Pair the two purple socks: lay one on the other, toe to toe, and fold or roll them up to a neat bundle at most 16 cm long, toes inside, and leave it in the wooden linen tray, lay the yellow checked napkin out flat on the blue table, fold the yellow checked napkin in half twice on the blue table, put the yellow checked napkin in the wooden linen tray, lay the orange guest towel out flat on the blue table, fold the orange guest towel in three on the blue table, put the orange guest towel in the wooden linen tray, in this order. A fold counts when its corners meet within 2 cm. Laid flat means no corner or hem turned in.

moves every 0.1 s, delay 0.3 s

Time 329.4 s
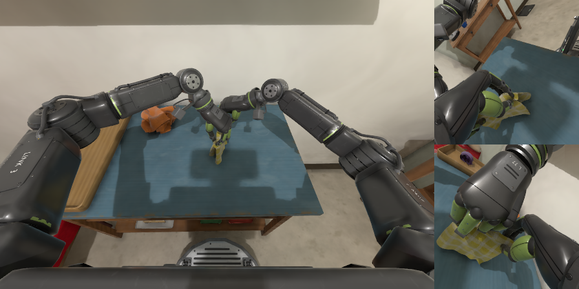C551 R512608364479598507408478534000t516541623i524556625m506555625r490543556l478542551e594579299 L503609341491600503406491534000t516460623i524447625m507447625r490457556l478458551e425558308 E500551

hold
hold
hold
hold
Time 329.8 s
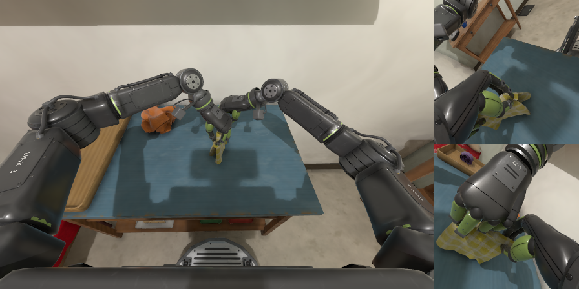C551 R512608364479598507408478534000t516541623i524556625m506555625r490543556l478542551e594579299 L503609341491600503406491534000t516460623i524447625m507447625r490457556l478458551e425558308 E500551

hold
hold
hold
hold
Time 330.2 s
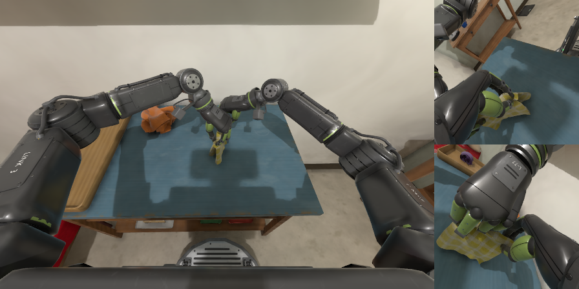C551 R512608364479598507408478534000t516541623i524556625m506555625r490543556l478542551e594579299 L503609341491600503406491534000t516460623i524447625m507447625r490457556l478458551e425558308 E500551

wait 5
R502500499501500502500 L502500499501500503500
R504501498502500504500 L504501498502500506500
R505502497502500505500 L505501497503500507500
R506501497502500505500 L505501497503500506500
R506502496502500504500 L506502497503500506500
R506503497502500505500 L506503496502500507500
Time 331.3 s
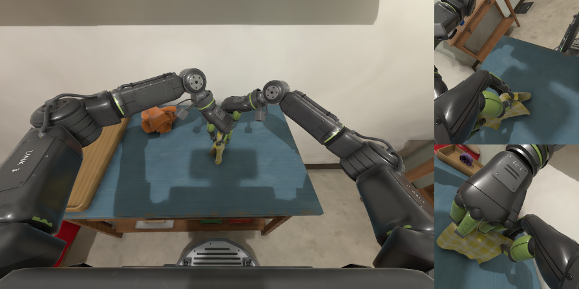C551 R513609363476597509409474533000t516541623i524556625m506555625r490543556l478542551e596581297 L504609341486599505407485534000t516460623i524447625m507447625r490457556l478458551e428556309 E500551

R507504497502500505500 L507504496502500507500
R508504496502500505500 L508504496503500506500
R508504495501500504500 L510504496503500505500e515494503
R510505495501500504500 L510505495502500505500
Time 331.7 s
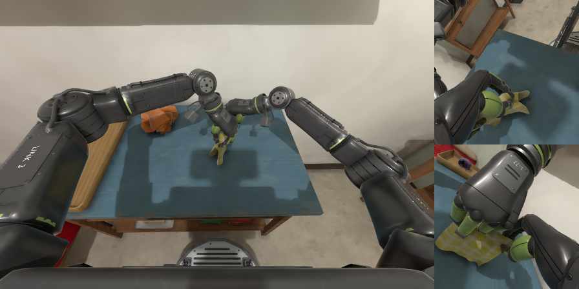C551 R515610363469594511411467532000t516541623i524556625m506555625r490543556l478542551e599584293 L507611340476597508409475533000t516460623i524447625m507447625r490457556l478458551e433554311 E500551

R511506495502500504500 L511506495502500504500
R513509494501500503500 L513509493501500504500
R513509494501500503500 L514508493501500504500
R514508494501500504500 L514509493502500504500
